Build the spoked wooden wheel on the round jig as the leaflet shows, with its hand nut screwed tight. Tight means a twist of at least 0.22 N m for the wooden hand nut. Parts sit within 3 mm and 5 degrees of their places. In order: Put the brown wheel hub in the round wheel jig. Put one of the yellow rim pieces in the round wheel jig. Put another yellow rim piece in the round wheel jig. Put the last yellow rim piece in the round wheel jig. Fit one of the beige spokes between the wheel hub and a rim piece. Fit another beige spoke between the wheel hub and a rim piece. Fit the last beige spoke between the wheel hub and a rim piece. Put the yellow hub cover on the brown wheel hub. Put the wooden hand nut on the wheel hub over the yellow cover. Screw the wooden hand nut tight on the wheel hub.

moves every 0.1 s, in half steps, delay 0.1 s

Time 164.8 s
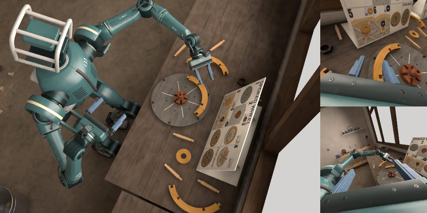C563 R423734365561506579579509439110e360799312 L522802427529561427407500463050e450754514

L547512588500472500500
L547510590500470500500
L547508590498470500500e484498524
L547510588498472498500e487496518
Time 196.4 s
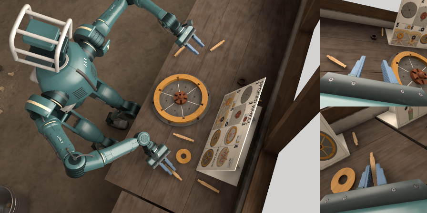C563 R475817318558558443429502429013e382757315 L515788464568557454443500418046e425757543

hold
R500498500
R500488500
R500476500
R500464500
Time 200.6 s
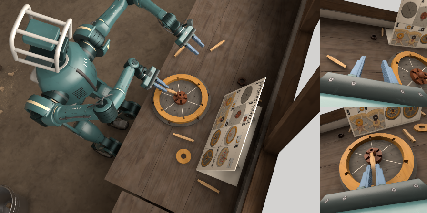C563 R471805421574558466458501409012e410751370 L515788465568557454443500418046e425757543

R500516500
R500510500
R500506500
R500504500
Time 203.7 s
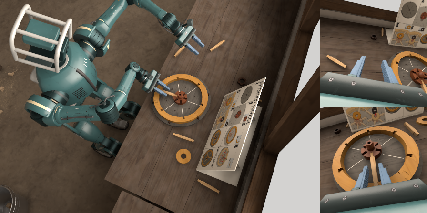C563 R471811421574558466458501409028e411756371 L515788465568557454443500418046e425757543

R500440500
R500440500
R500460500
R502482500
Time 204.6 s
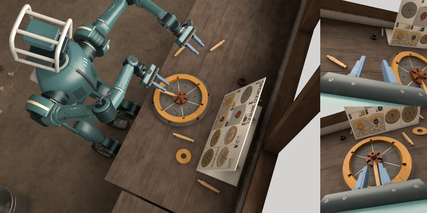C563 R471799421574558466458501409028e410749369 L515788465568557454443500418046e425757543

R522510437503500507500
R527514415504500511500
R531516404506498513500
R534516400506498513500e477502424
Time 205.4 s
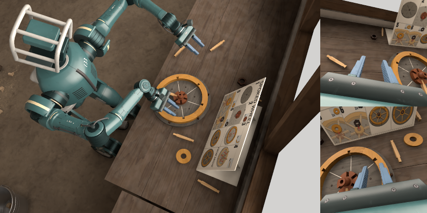C563 R483804386565571472459501409032e403750342 L515788465568557454443500418046e425757543

R534512400506500513500
R530512410504498511500
R523510433503498507500
R517506454501500504500
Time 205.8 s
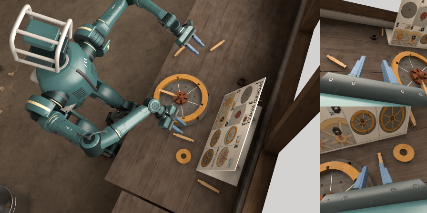C563 R490807364559577475460501408032e398754334 L515788464568557454443500418046e425757543

R507502479502500502500
hold
R500500500
hold
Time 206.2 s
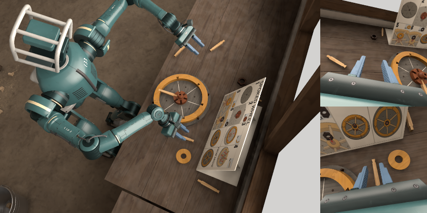C563 R492807358557579476460501408032e397755332 L515788465568557454443500418046e425757543

R500502500
R500514500
R500526500
R500536502
R500538502
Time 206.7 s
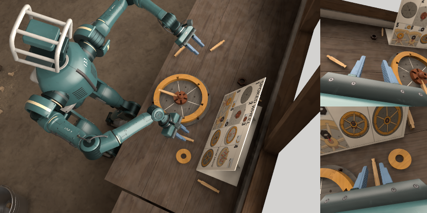C563 R492810358557579476460501408032e398756332 L515788465568557454443500418046e425757543

R500532500
R500520500
R500512502
R500506500
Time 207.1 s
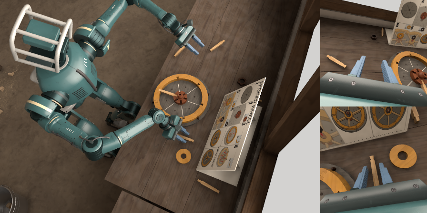C563 R492817358557579476460501408032e398760333 L515788464568557454443500418046e425757543

R500502500
hold
R500500500500502500468
hold
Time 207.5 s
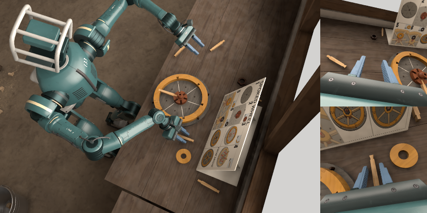C563 R492818358557579476460501408032e398760333 L515788464568557454443500418046e425757543

hold
hold
hold
hold
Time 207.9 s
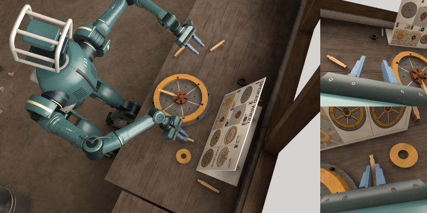C563 R492818358557579476459501409012e398760333 L515788465568557454443500418046e425757543

R500498500
R500488500
R500476500e498478500
R500462500e498474500
R500456502
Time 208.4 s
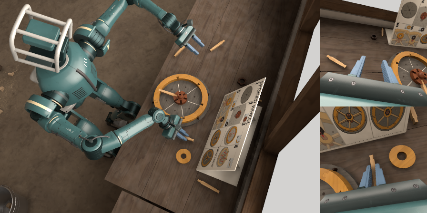C563 R492814358557578476459501409012e398758333 L515788464568557454443500418046e425757543

R500466500
R500480500
R500492498
hold
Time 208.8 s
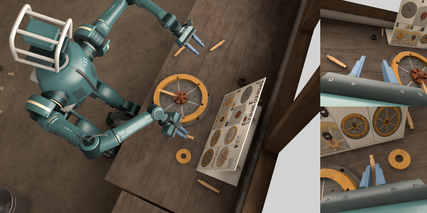C563 R492808358557579476459501409012e398755333 L515788464567557454443500418046e425757543

hold
R502492512500494500500
R506482527500488500500
R511470548500478500500
R514466565500470500500
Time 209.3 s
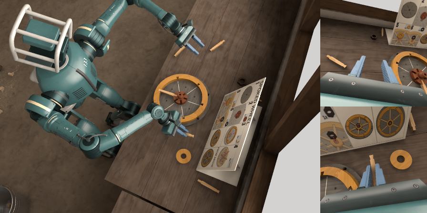C563 R493806361558579478463501407012e398754333 L515788464568557454443500418046e425757543

R515472575500468500500
R516482581500466500500
R516492581500464500500
R514498579500464500500
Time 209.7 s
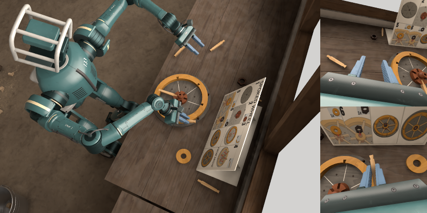C563 R496800377561579492486501401012e401752338 L515788465568557454443500418046e425757543

R514500581500464500500
R514500581500464500500
R516500581502464498500
R516500581502464498500
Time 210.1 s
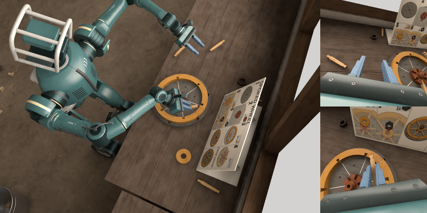C563 R499800394561579509514500401012e405755346 L515788465568557454443500418046e425757543

R515500583500464498500
R515500583500464498500
R514502579500466498500
R513506571500470498500
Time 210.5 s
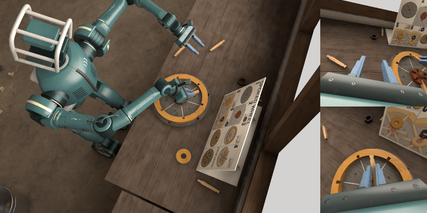C563 R503800413557578525540501408012e409759357 L515788465568558454443500418046e425757543

R510508556500476498500
R504508537500484498500
R503502517
R501500504500498500500
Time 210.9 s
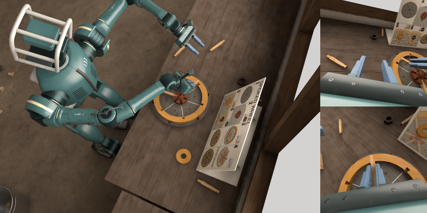C563 R505801425552578535556500417012e411762368 L515788465568558454443500418046e425757543

hold
hold
hold
hold
R500510500
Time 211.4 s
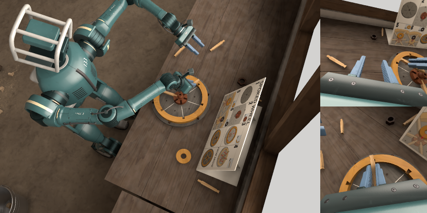C563 R505801425552578536557500417012e411762369 L515788464568557454443500418046e425757543

R502520500
R502526500
R500528500
R498524500
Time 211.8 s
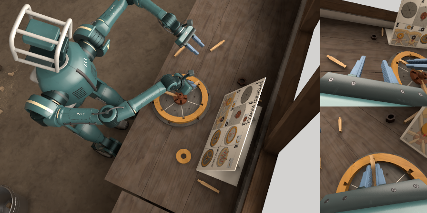C563 R505805425552578536556500417012e411764369 L515788465568557454443500418046e425757543

R500516500
R502510500
hold
R500502502
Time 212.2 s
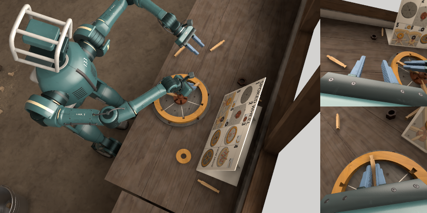C563 R505809425552578536556500417012e411766369 L515788465568557454443500418046e425757543

R500502502
R498502502
R498502500
R498502498
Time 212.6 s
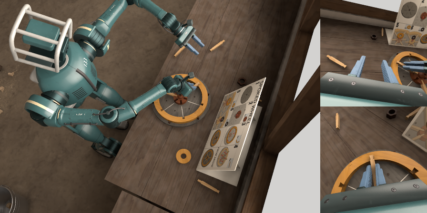C563 R505810425552578536556500417012e411766369 L515788465568557454443500418046e425757543

R501502496
R502502498
hold
R502502502
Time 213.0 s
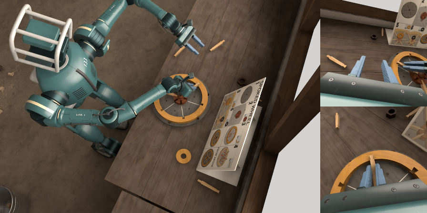C563 R505810425552578536556500417012e411767369 L515788465568557454443500418046e425757543

R500502502
R498502502
R498504500
R500506500
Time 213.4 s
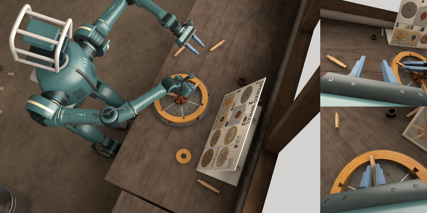C563 R505810425552578536556500417012e411767369 L515788464568557454443500418046e425757543

R500508500
R500510500
R500510500
R500506500
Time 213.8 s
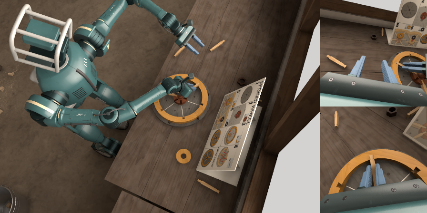C563 R505812425552578536556500417012e411768369 L515788465568557454443500418046e425757543

R500506500
hold
R500504500
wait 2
R500504500502500500516
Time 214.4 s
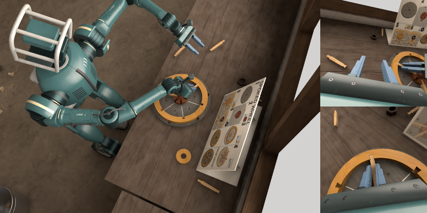C563 R505812425552578536556500417012e411768369 L515788465568557454443500418046e425757543

hold
hold
hold
R500490500
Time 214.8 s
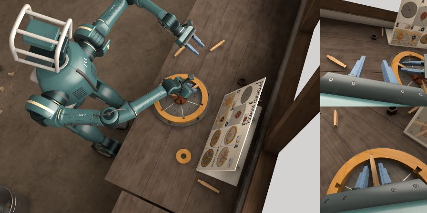C563 R505813425552578536557501418028e411768369 L515788464568558454443500418046e425757543

R500478500
R500460500
R500442500
R500440500
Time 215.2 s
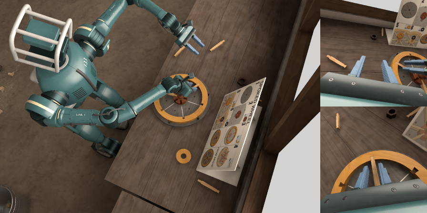C563 R505808425552577536557501417028e411766369 L515788465568557454443500418046e425757543

R500460500
R502482500
hold
R500498500
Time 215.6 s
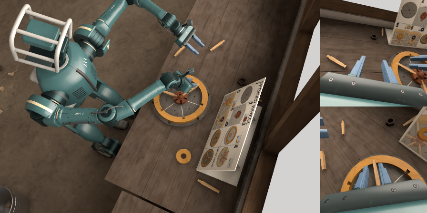C563 R505799425552577536556501417028e411761369 L515788464568557454443500418046e425757543

hold
hold
B500501499
B500505498
B501510496
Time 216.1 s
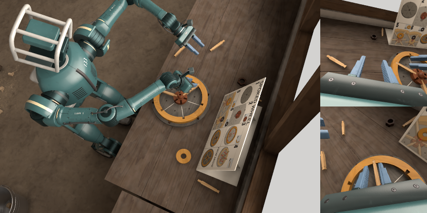C563 R505799425552577536556501417028e411761369 L515788464567557454443500418046e425757543

B502516493
B502521490
B503526489
B503529487
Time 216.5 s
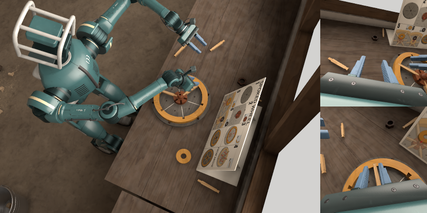C563 R508799427553577535555501416028e413761373 L519788466567558452442500419046e430757547

B503532486
B504534485
B504536484
B504536484
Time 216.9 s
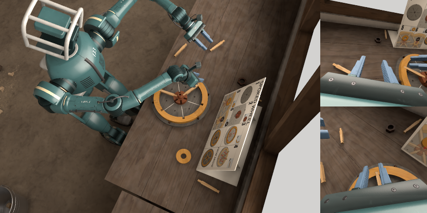C563 R515799433554577533551501414028e417761382 L527788471565557450438500421046e442757555

B504535484
B504534485
B504532485
B503529487
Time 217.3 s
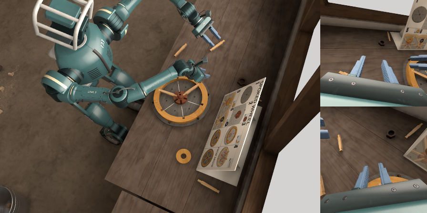C563 R523799438556577531547501412028e423761392 L537788476562558447435500424046e456757564

B503525489
B502521490
B502517492
B501512495
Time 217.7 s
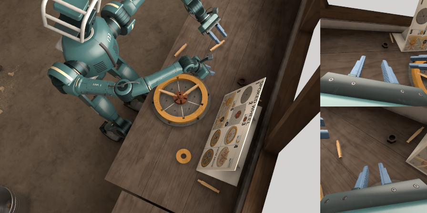C563 R529799441557577528544501410028e427761399 L545788479560558444432500427046e467757570

B501506498
B500503499
B500505497
B499510495
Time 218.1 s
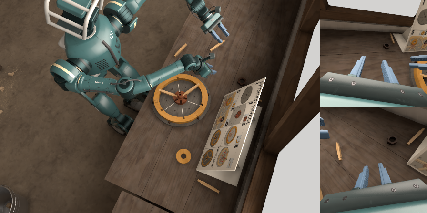C563 R531799442557577528543501410028e429761401 L547788479559558444431500427046e470757572

B499516493
B499521491
B499526488
B498530486
